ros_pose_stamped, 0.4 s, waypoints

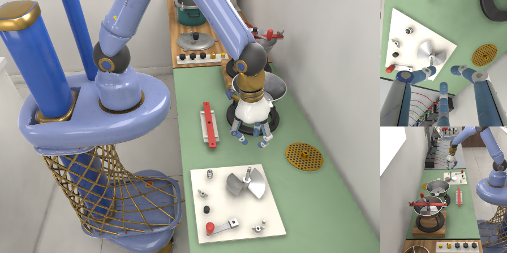R 463 -252 188, 17 -10 -98, 99 0 17, 35, tips 0 -25 146, 22 12 146, -22 13 147. Base. Camera 234 -757 755, 6 71 -70, 100 -9 -1
pose: {position: {x: 0.4629, y: -0.2517, z: 0.1881}, orientation: {x: 0.705, y: 0.703, z: 0.026, w: 0.094}}
gripper: {position: 0.0349}
thumb: {thumb_x: 0.0000, thumb_y: -0.0254, thumb_z: 0.1463}
index: {index_x: 0.0220, index_y: 0.0121, index_z: 0.1463}
middle: {middle_x: -0.0224, middle_y: 0.0129, middle_z: 0.1465}
base: {forward: 0.0000, left: 0.0000, turn_left: 0.000}

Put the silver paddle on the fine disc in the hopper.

pose: {position: {x: 0.4686, y: -0.2915, z: 0.1428}, orientation: {x: 0.748, y: 0.663, z: 0.004, w: 0.010}}
gripper: {position: 0.0356}
thumb: {thumb_x: 0.0000, thumb_y: -0.0261, thumb_z: 0.1465}
index: {index_x: 0.0229, index_y: 0.0130, index_z: 0.1466}
